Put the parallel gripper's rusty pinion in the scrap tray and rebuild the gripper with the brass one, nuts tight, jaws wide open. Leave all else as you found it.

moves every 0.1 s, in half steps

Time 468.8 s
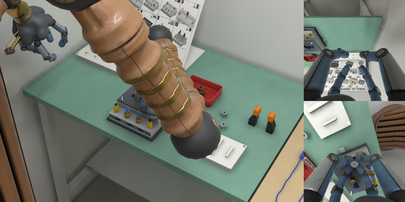C541 R505756528499600500405499531017t500482678i519500678m501519678r481501678e523680426 L417720569526588538406533488050t500535679i535500679m500465679r466500679e345678455

R498498498500602500500i484499491m498484491
R498498498498602500500
R498498498498602498500e395540502
R498498498500604498500
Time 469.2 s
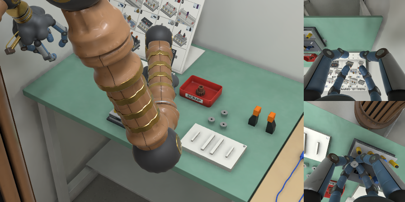C541 R505756528499600500445499584017t500482678i519500678m501519678r481500678e502689424 L417720569526588538406533488050t500535679i535500679m500465679r466500679e346679455

R498498498500604498500
R498498498498602498500
R498498498498602498500
R498496498500600498500
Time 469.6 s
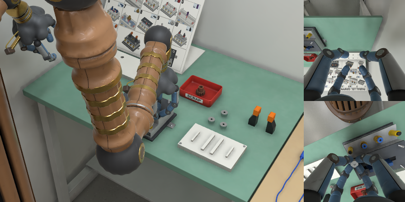C541 R505756528499600501529500596017t500482678i518500678m500519677r481500678e482694427 L417720570526588538406533488050t500535679i535500679m500465679r466500679e346679455

R500496498500598498500
R500496498500598500500
R498496498500596500500
R498498498500596500500
